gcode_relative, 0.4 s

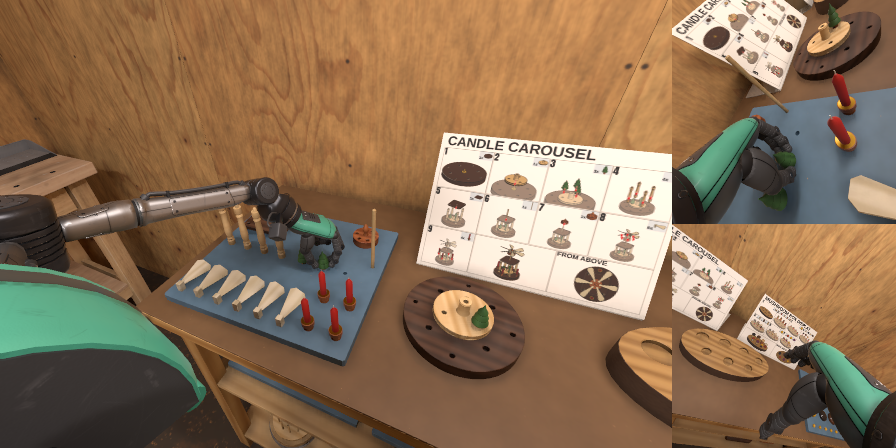R 382 -415 332, 25 0 -97, 97 0 25, 96, tips 15 -12 123, 21 106 124, 4 106 125, -13 107 122, -28 104 102. L 491 400 38, 1 0 -100, -79 61 0, 20, tips 15 -30 124, 23 -65 125, 6 -65 125, -9 -40 61, -21 -40 55. Base. Head 36 32. Camera 108 53 509, 64 50 -58, 59 -80 -5

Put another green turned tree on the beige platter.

T2 G91 G1 X-1.3 Y-2.4 Z14.8 A0.0 B0.0 C0.0 S5.1
T2 M100 (thumb) 0.8 1.0 0.0
T2 M100 (ring) -0.4 -0.5 -2.5
T2 M100 (little) -0.5 0.2 -1.4
